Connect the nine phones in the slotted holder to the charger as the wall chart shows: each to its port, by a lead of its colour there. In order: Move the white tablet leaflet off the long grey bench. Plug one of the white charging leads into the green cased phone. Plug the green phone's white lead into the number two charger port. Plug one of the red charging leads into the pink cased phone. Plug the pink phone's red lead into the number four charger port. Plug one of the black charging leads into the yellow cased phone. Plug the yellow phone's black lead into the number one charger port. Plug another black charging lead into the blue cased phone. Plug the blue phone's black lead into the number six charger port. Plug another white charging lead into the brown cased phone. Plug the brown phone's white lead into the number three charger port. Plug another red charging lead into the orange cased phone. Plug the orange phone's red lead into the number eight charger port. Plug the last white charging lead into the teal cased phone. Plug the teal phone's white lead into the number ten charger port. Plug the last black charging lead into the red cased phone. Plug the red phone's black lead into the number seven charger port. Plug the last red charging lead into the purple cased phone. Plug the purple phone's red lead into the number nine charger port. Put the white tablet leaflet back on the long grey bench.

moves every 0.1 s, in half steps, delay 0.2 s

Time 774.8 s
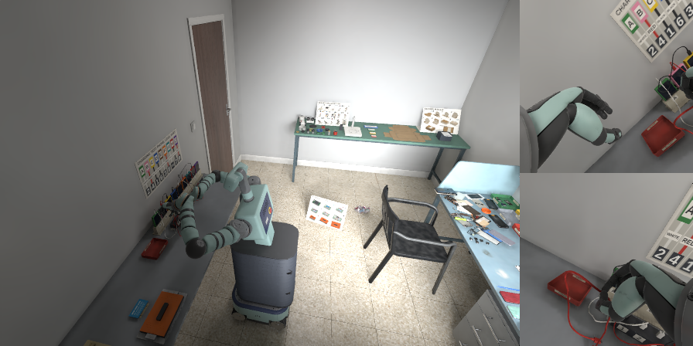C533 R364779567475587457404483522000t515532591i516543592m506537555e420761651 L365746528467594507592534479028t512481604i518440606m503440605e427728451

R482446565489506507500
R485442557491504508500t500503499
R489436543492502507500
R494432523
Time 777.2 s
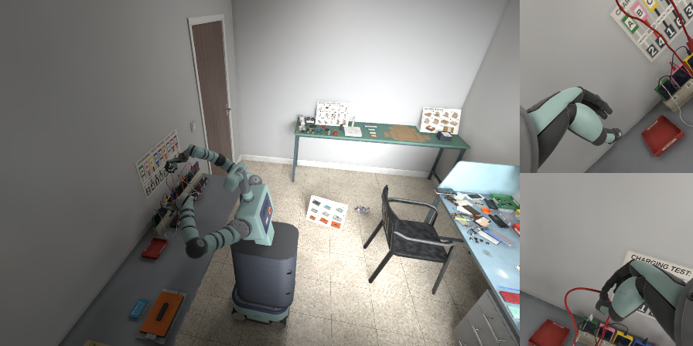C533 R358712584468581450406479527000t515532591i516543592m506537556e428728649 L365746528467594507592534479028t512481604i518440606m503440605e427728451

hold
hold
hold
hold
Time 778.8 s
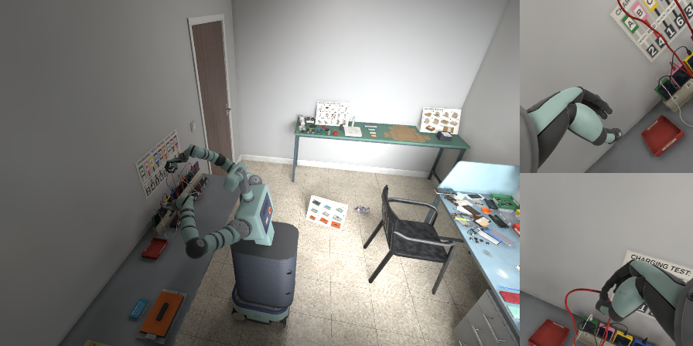C533 R358713584468581450406479527000t515532591i516543592m506537556e428728649 L365746528467594507592534479028t512481604i518440606m503440605e427728451

R502456497
R502452494
R501456493
R497472490
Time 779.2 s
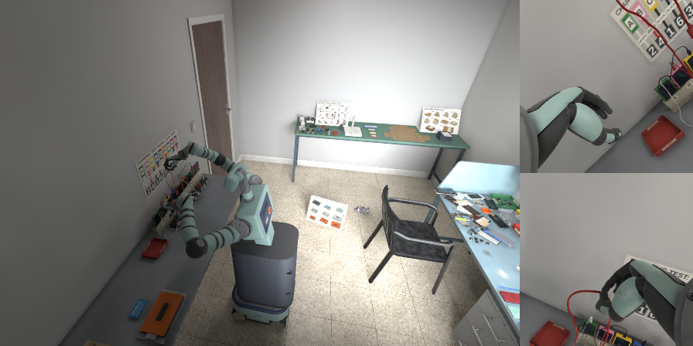C533 R358706583468581450406479527000t515532591i516543592m506537556e428724645 L365746528467594507592534479028t512481604i518440606m503440605e427728451

R497490488
R496498486
R495496483
R495496478
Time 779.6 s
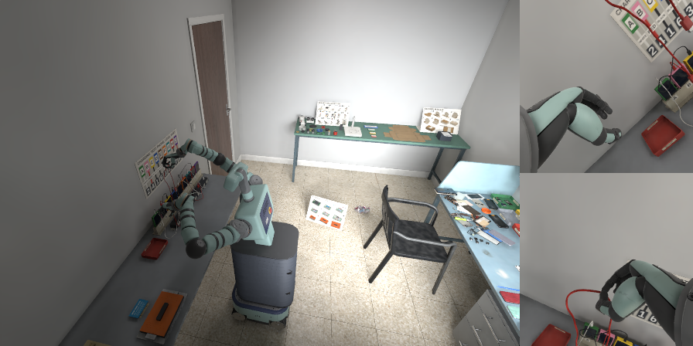C533 R357703580468581450406479527000t515532591i516543592m506537556e428722640 L365746528467594507592534479028t512481604i518440606m503440605e427728451

R491496475
R491498473
R490498474
R491498475
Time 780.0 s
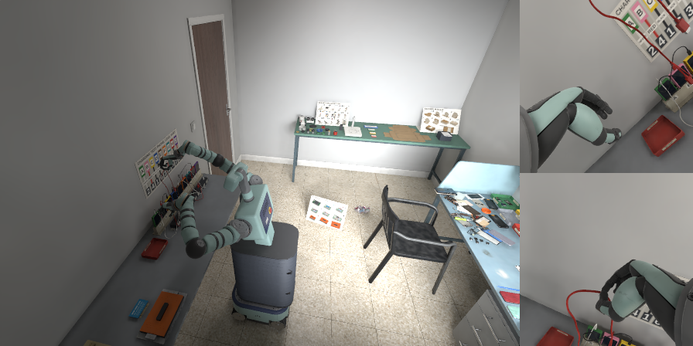C533 R354702575468581450406479527000t515532591i516543592m506537556e427721634 L365746528467594507592534479028t512481604i518440606m503440605e427728451

R493498477
R493496479
R495496481
R497496482
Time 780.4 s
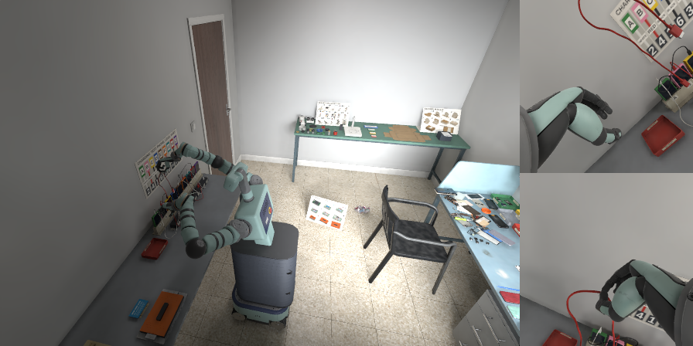C533 R351702569468581450406479527000t515532591i516543592m506537556e426720628 L365746528467594507592534479028t512481604i518440606m503440605e426728451

R497498488
R497498490
R501496493
R501496496
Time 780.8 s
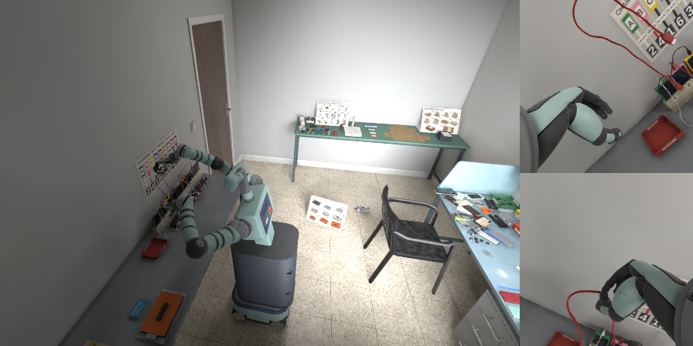C533 R350703565468581450406479527000t515532591i516543592m506537556e426719624 L365746528467594507592534479028t512481604i518440606m503440605e426728451

hold
hold
hold
B500499500
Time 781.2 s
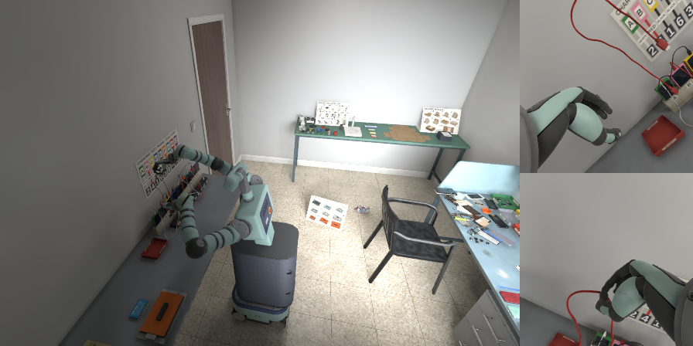C533 R349702564468581450406479527000t515532591i516543592m506537556e426719622 L365746528467594507592534479028t512481604i518440606m503440605e426728451

B501494500
B501488500
B502482500
B503475500
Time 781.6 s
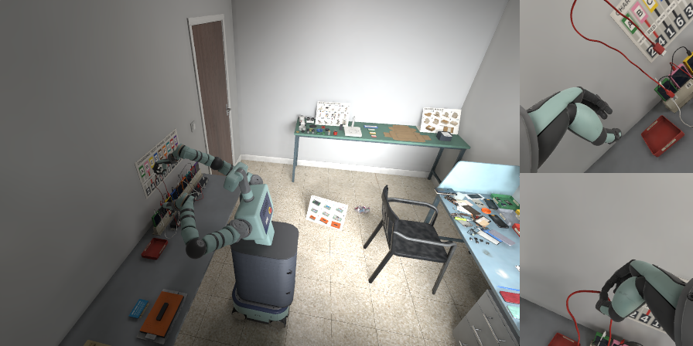C533 R350702566468581451406479527000t515532591i516543592m506537556e426719625 L365746529467594508592534479028t512481604i518440606m503440605e427728454

B503469500
B504464500
B505459500
B505454500
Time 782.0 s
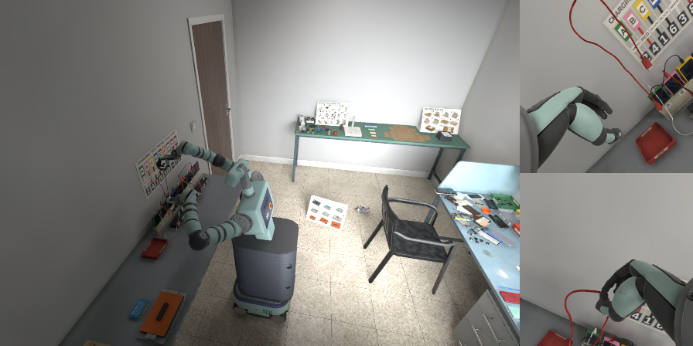C533 R351702580468581450406479527000t515532591i516543592m506537556e428719639 L367746544467594507592534479028t512481604i518440606m503440605e428728467

B505449500
B506444500
B506441500
B507437500
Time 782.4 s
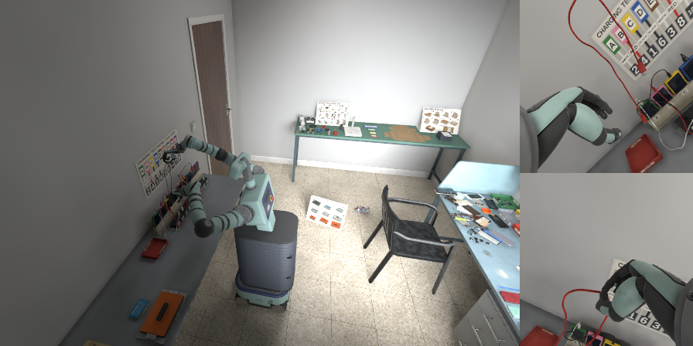C533 R354702602468581450406479527000t515532591i516543592m506537556e430719661 L369746566467594507592534479028t512481604i518440606m503440605e431728489

B507435500
B507433500
B507431500
B508429500
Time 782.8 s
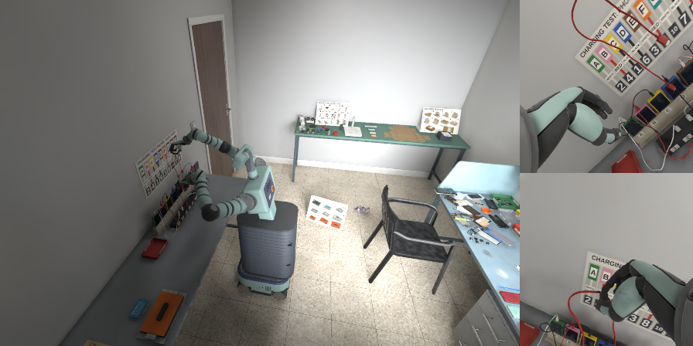C533 R357702631468581450406479527000t515532591i516543592m506537556e434719690 L372746595467594507592534479028t512481604i518440606m503440605e434728518

B508429500
B508429500
R503498500 B507429500
B507430500
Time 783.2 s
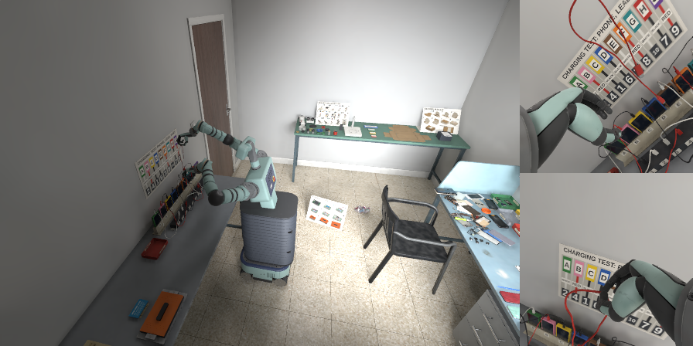C533 R361702663468581450406479527000t515532591i516543592m506537556e437719721 L376746626467594507592534479028t512481604i518440606m503440605e438728549

B507432500
B507434500
B507437500
B507441500
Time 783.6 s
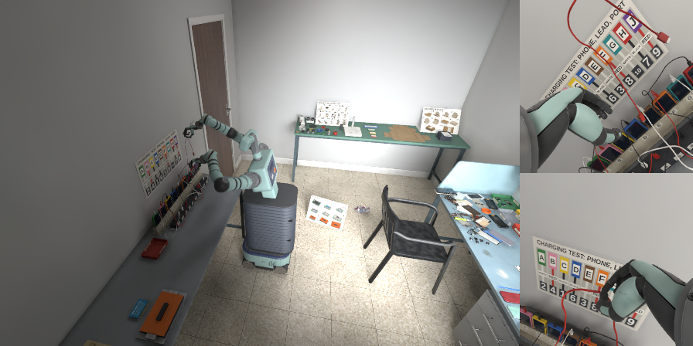C533 R364702693468581450406479527000t515532591i516543592m506537556e441719751 L380746657467594507592534479028t512481604i518440606m503440605e441728580

B506444500
B505448500
B505453500
B505458500
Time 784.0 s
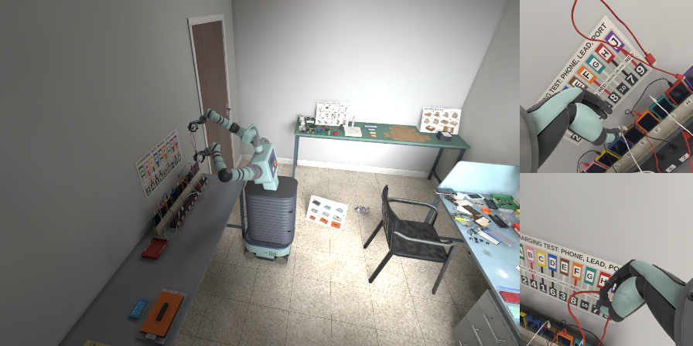C533 R367703719468581450406479527000t515532591i516543592m506537556e444719776 L382746682467594507592534479028t512481604i518440606m503440605e444728605

B504463500
B503468500
B503475500
B502481500
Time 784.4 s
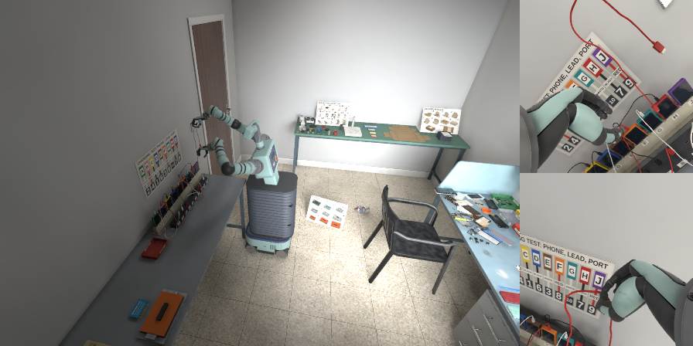C533 R369703736468580450406479527000t515532591i516543592m506537556e446719793 L384746699467594507592534479028t512481604i518440606m503440605e446728622

B501487500
B501493500
hold
hold
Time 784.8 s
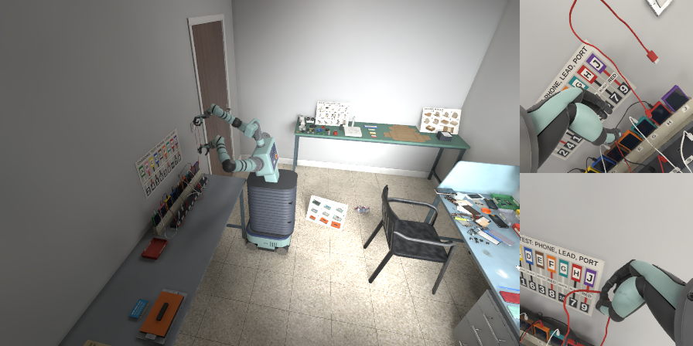C533 R370702742468580450406479527000t515532591i516543592m506537556e446719800 L385746706467594507592534479028t512481604i518440606m503440605e447728628

hold
hold
hold
L505504519490498500500
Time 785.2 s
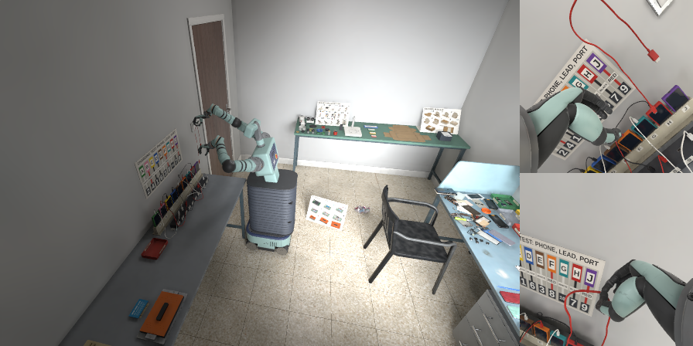C533 R369703741468581450406479527000t515532591i516543592m506537556e446719800 L385746705467594507592534479028t512481604i518440606m503440605e447728628

L505516535481496498500
L508530557468496495500
L510538574459494493500
L512532584454492494500
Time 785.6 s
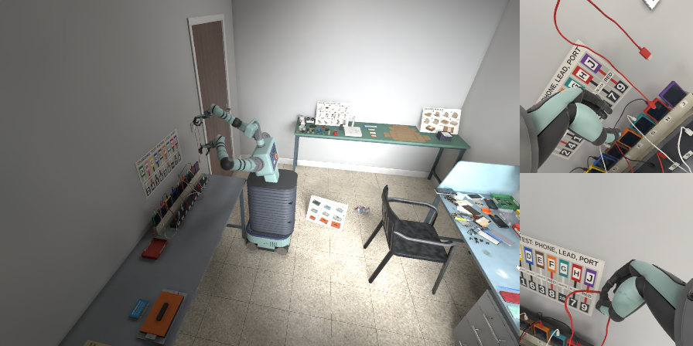C533 R370702741468581450406479527000t515532591i516543592m506537556e446719800 L386749709468595497593530478028t512481604i518440606m503440605e443726632

L516524586449492493500
L516518586447492493500
L514512582448492495500
L509510576449492493500
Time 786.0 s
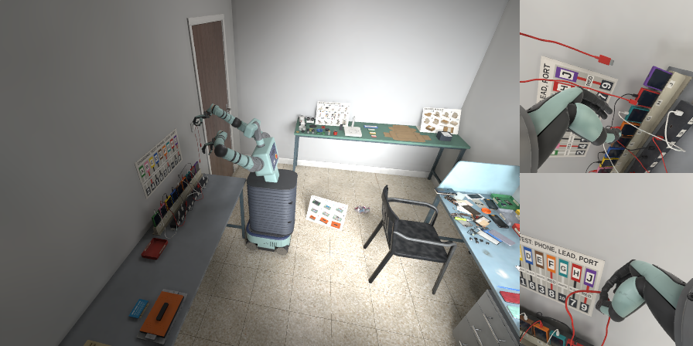C533 R369703742468581450406479527000t515532591i516543592m506537556e446719799 L388757729476587456596514475028t512481604i518440606m504440605e429712668

L498512570451492494500
L480518558450494499500
L462524544449498503500
L446528523453500508500
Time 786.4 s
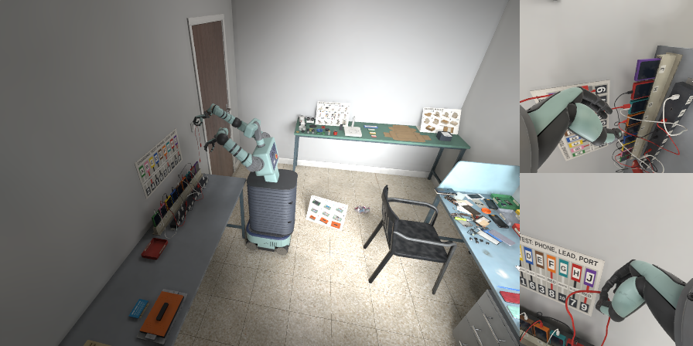C533 R370702742468581450406479527000t515532591i516543592m506537556e446719799 L387760743483564425598501478028t512481604i518440606m504440605e430710700

L437528506457502509500
L446522498468502508500
L463514496479502507500
L482506493489502504500
